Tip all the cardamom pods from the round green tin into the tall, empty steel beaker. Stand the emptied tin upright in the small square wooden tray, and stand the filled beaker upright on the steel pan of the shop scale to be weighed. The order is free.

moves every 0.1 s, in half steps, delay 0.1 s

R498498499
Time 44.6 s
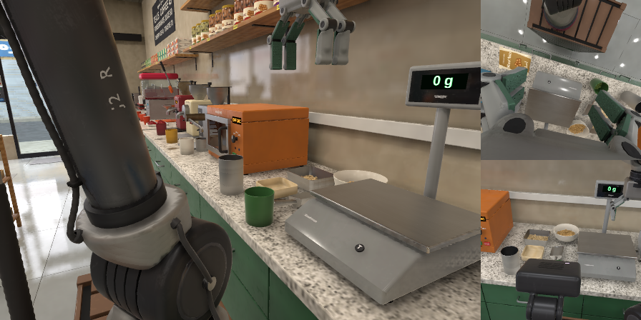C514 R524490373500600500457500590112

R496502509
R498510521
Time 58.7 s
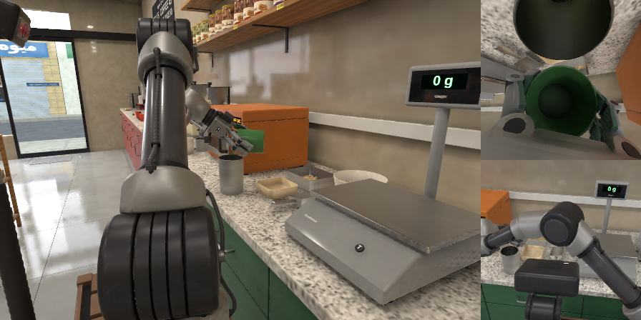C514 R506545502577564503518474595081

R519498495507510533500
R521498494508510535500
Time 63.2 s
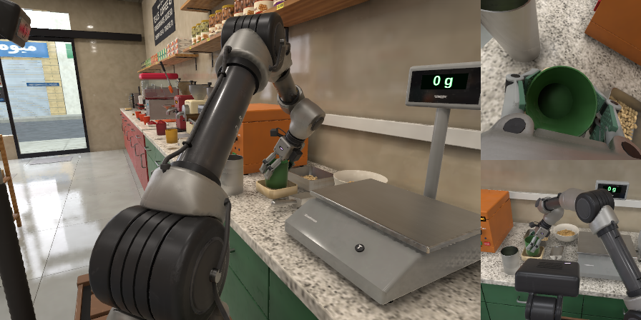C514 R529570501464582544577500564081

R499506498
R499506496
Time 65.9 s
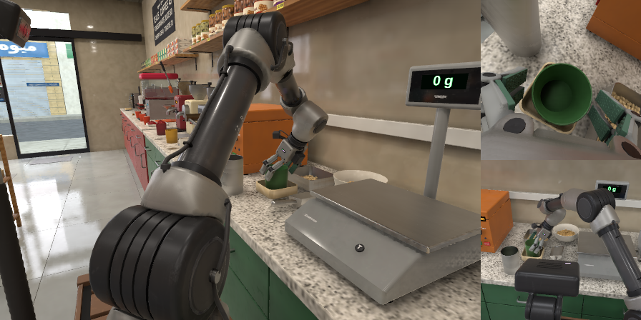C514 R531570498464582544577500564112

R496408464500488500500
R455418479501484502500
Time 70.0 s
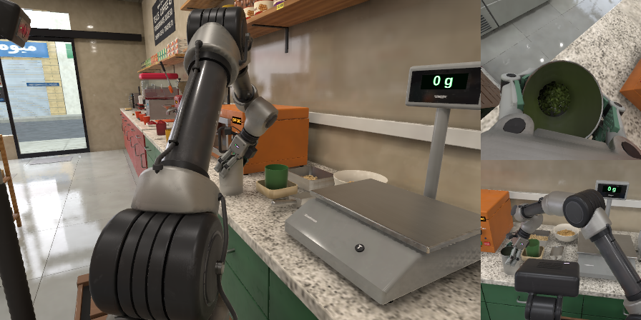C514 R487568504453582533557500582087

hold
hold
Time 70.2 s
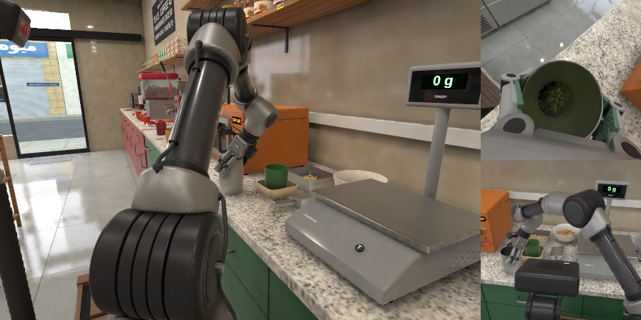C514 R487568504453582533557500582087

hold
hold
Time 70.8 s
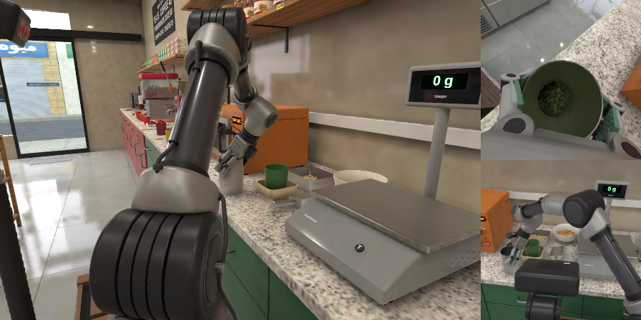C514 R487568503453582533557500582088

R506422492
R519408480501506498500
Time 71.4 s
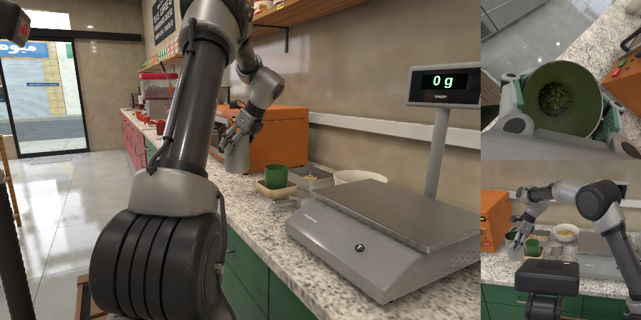C514 R495544497456582537563499578087

R573454428500520500500
R575464425498520501500
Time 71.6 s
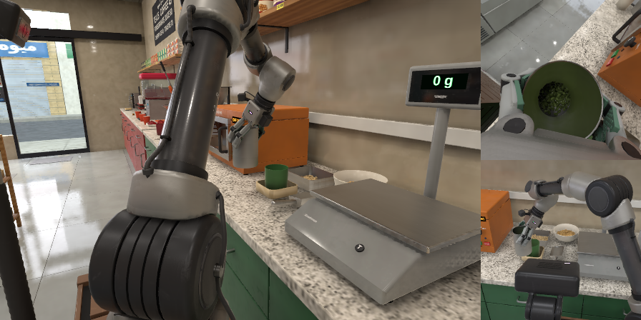C514 R502539490458582540568499573087

R577470425498520499500
R578474422499518498500
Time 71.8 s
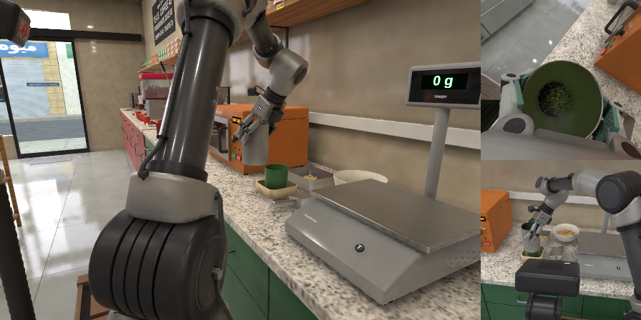C514 R511535482461582543574500568087

R580478422500518500500
R580482422500520500500
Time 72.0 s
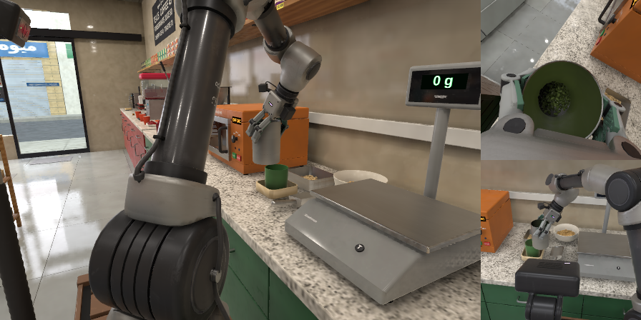C514 R519532474465582545578499562087

R580484422498520499500
R580486422498520499500
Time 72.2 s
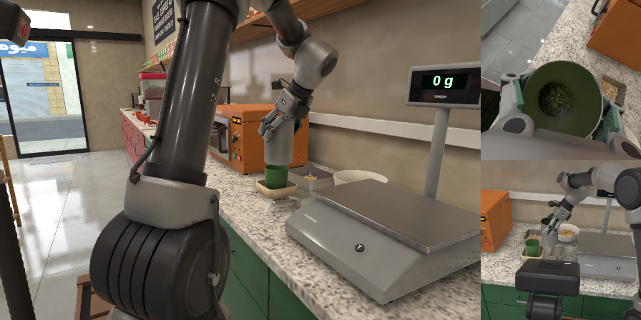C514 R528531466468581548583500556087

R581490424498520501500
R580492422500520500500
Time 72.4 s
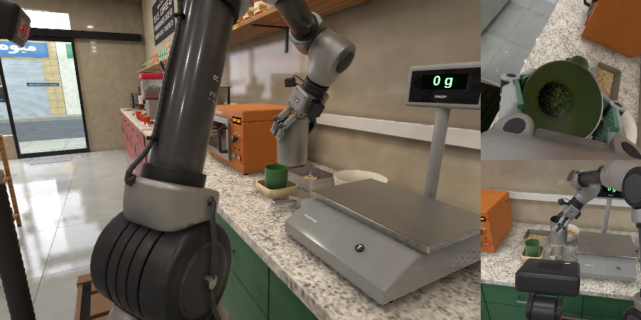C514 R537529457472582550587500550087

R580494422499520498500
R580496422498520499500
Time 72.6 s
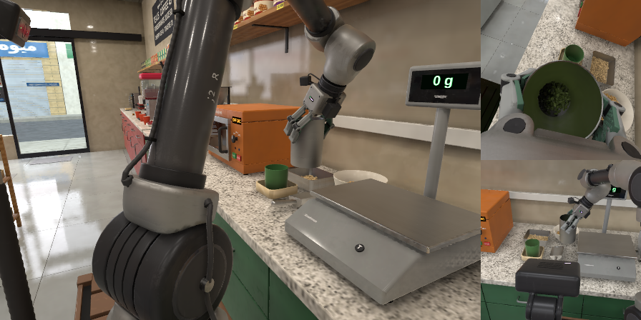C514 R546529449475582552590500543087

R581498424498520499500
R582502421499520498500
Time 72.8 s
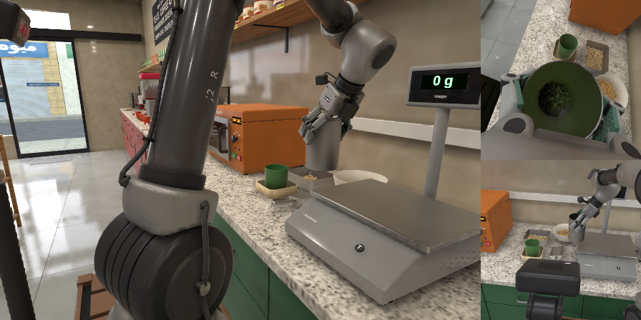C514 R555528441479582554593500537087

R582504421499520498500
R580508422498518501500
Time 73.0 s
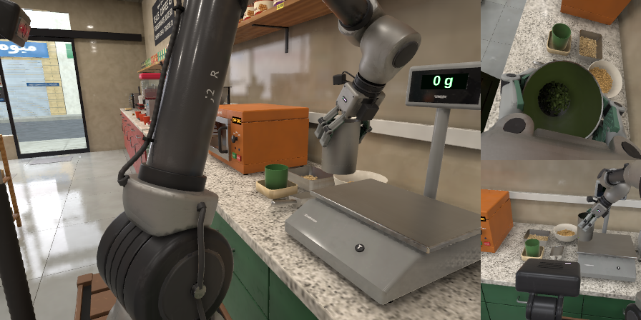C514 R564529433483582555596500530087

R577512427498514501500
R569516433499510498500
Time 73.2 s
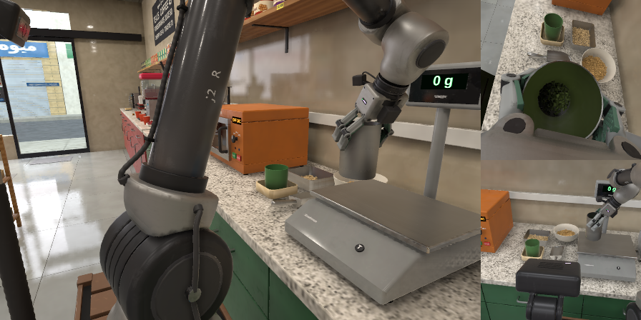C514 R575530422487582556598500522087

R559520442499506498500
R541526460
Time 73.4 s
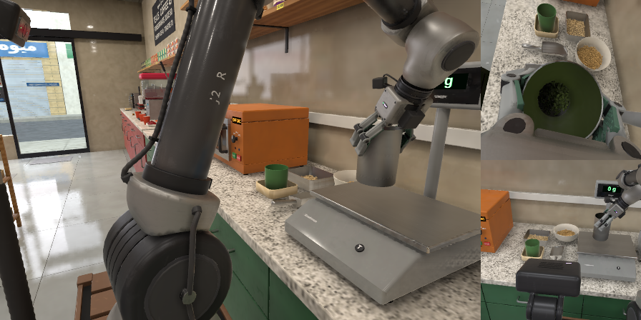C514 R580532417489582556598500519087

R525528477
R509524489
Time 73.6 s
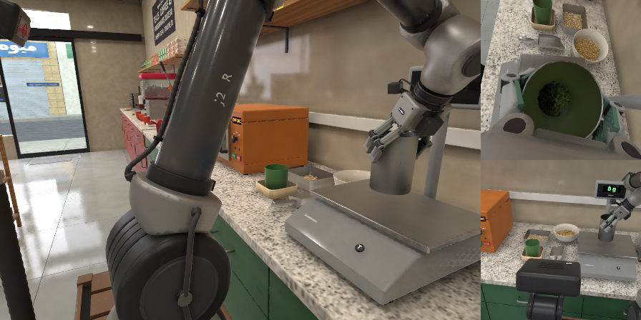C514 R585535412490582557598500518087

R501516496
hold
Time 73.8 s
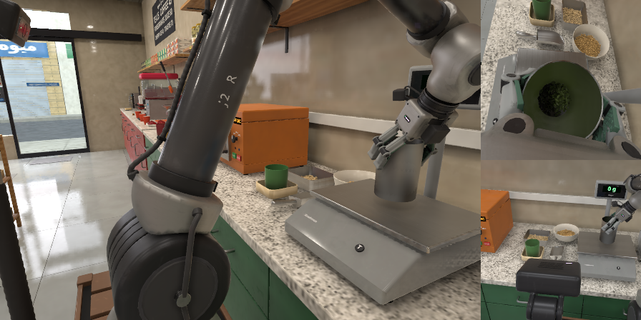C514 R587538411490582556598500518087

hold
R498496501
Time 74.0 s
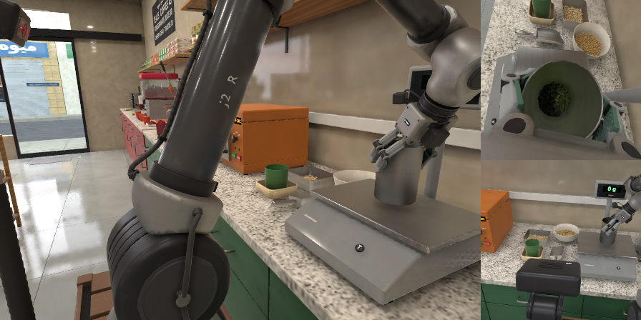C514 R587539411490582556598499518087

hold
hold
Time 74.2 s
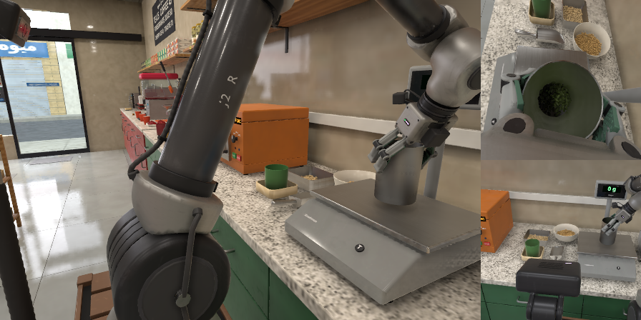C514 R587539411490582556598499518087

hold
hold
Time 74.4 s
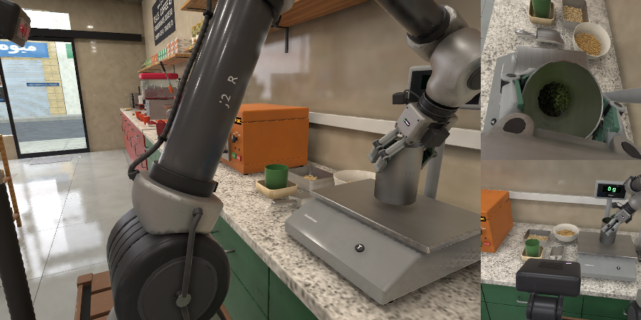C514 R587539411490582556598499518088

R496496501
hold
R496496501
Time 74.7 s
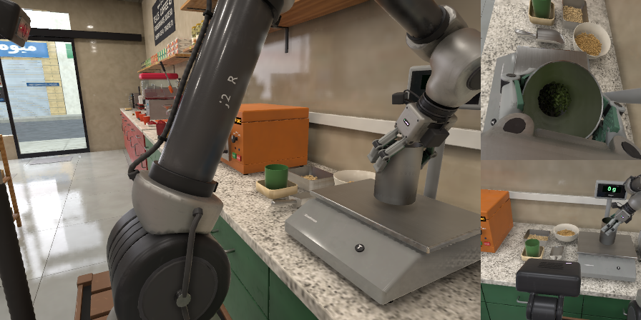C514 R587539411490582556598499518088

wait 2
R498498501
R498502501
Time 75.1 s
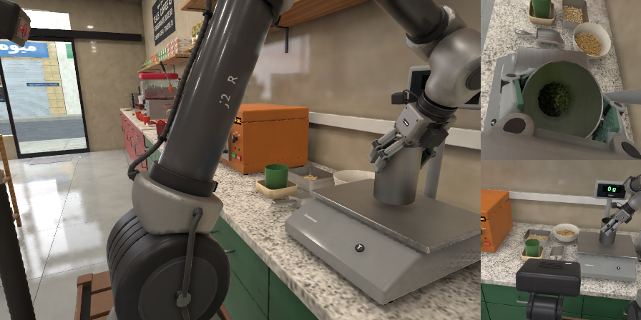C514 R587539411490582556598499518088

R496504501
R496506501
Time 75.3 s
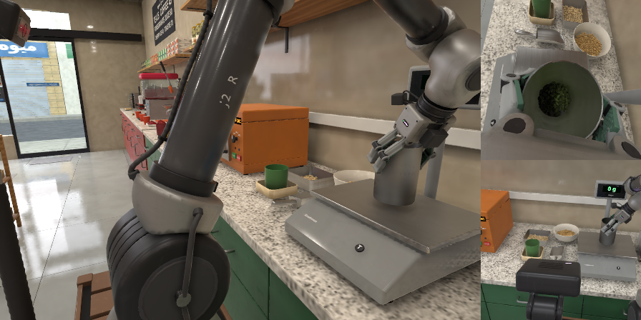C514 R587540412490582556598499518088

R496506501
R498506501
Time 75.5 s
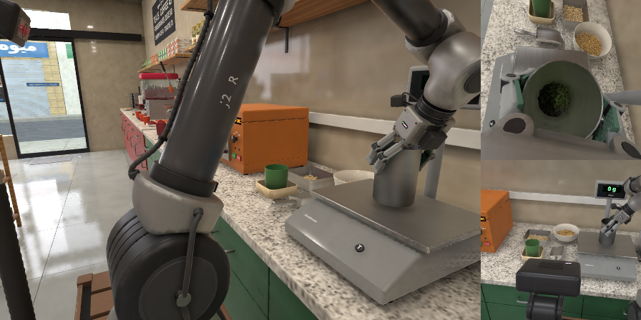C514 R586541412490582556598499518088

R498504501
R498504499
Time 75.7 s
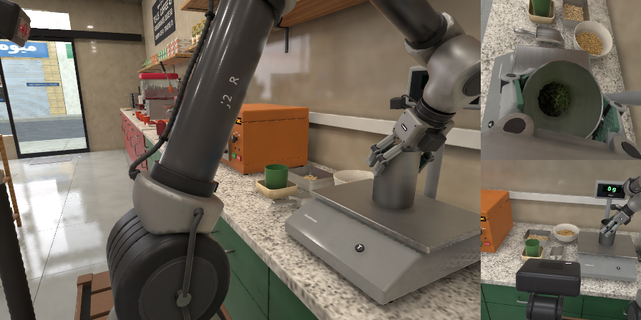C514 R586542412490582556598499518088

R498504499
R498496501
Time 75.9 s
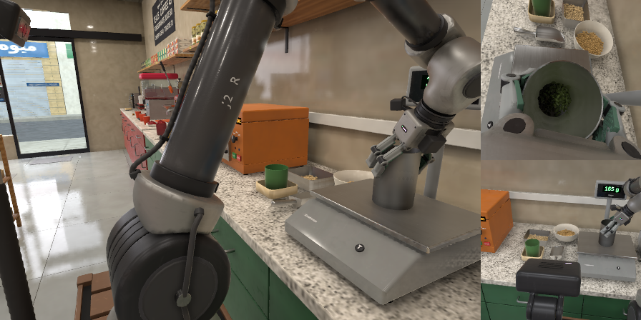C514 R586542412490582557598500518088

hold
hold
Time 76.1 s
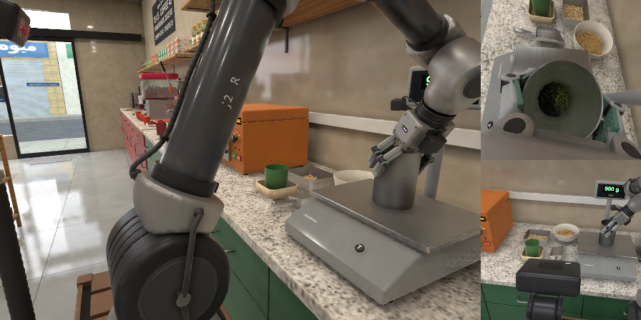C514 R587542412490582557598500518088

hold
R498496499
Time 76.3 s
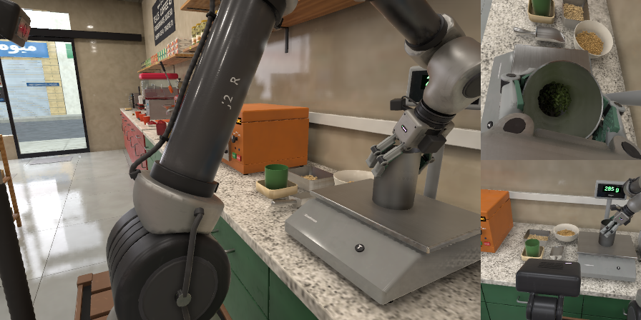C514 R587542412490582556598499518088

hold
R498498499500500500524
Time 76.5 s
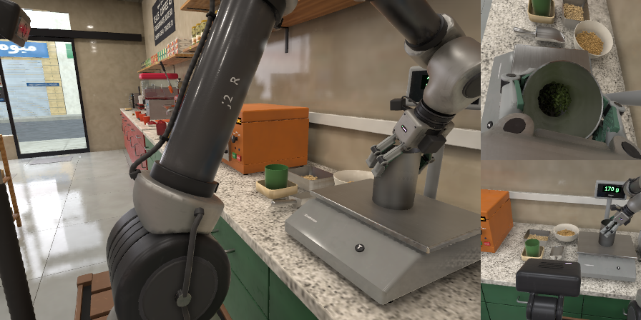C514 R587542412490582556598499518088

hold
hold
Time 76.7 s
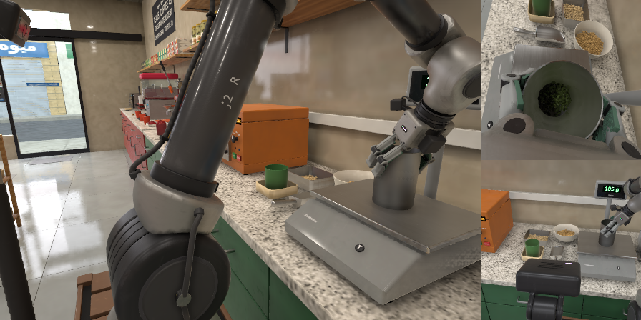C514 R587542412490582556598500518088

hold
hold
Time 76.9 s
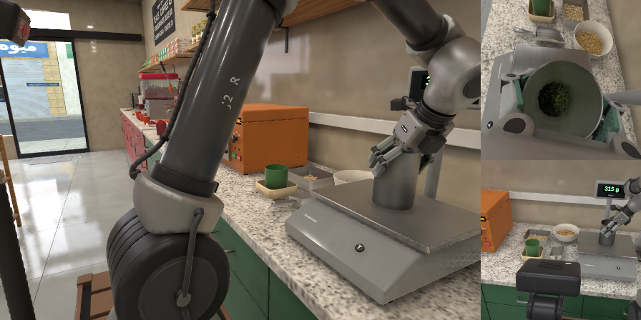C514 R587542412490582556598500518093

hold
R498494499
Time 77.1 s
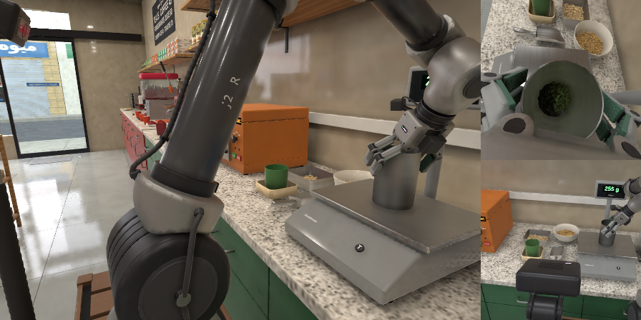C514 R587542412490582556598500518112

R498486494
R501476487
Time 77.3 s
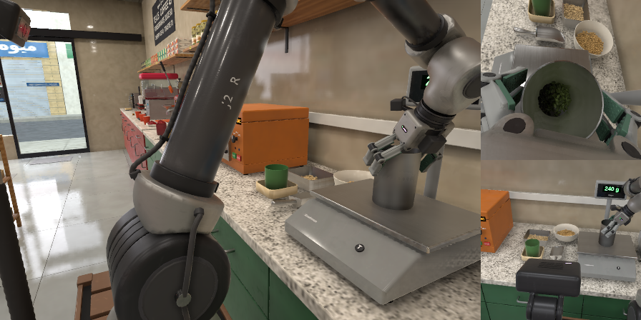C514 R586542412490582556598500518112

R502460477
R503442466
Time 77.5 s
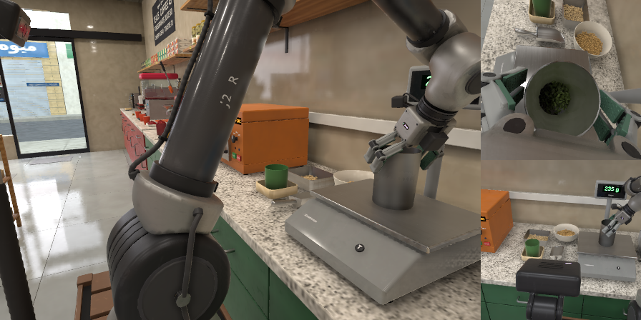C514 R587540411490582556598500518112

R505420459
R505410459
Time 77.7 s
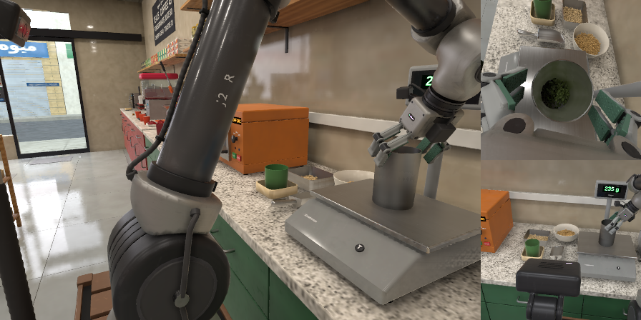C514 R587534407490582556598499518112

R505414465
R503424474
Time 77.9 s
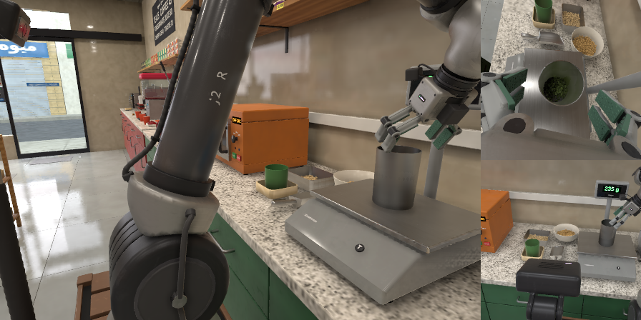C514 R588522401490582556598499518112

R502442483
R499460490
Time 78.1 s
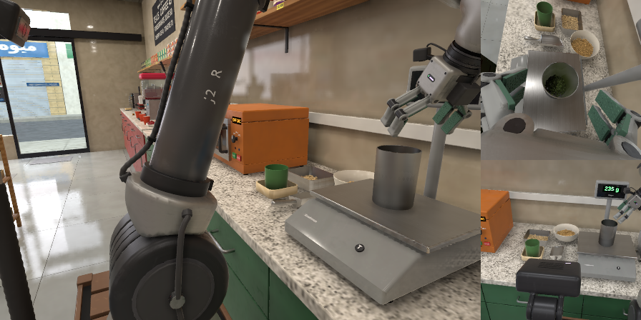C514 R589517399490582556598499518112

R498480494
hold
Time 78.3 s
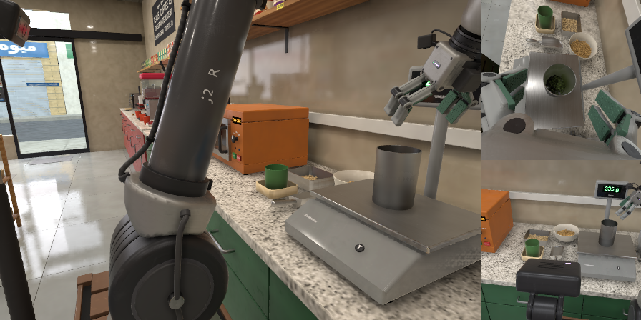C514 R589512398490582556598499518112

R498498501
hold
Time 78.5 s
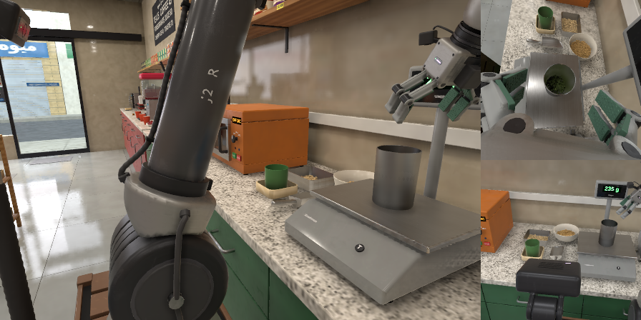C514 R589512398490582556598499518112

hold
hold
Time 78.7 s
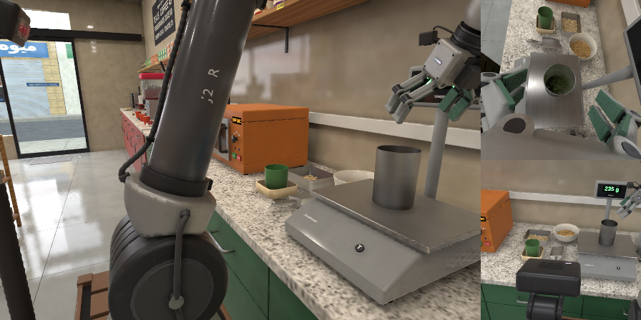C514 R589512398490582556598500518112

hold
hold
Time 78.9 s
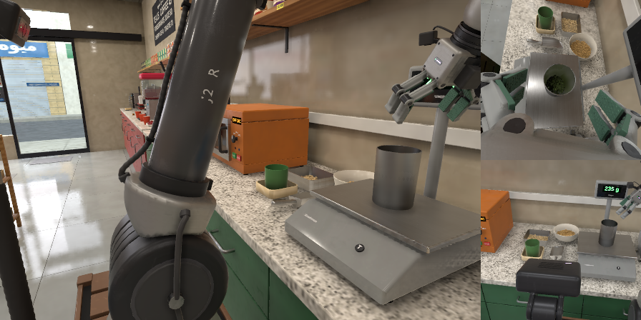C514 R589512398490582556598500518112

hold
hold
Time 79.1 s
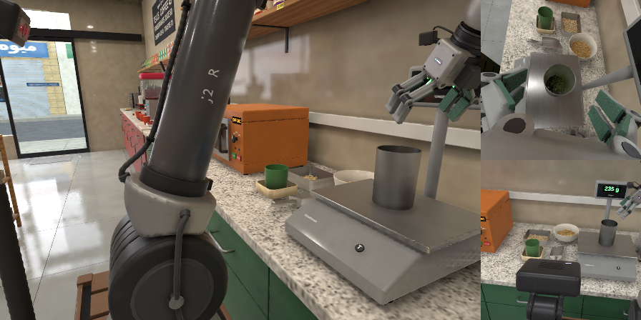C514 R589512398490582556598500518112

done
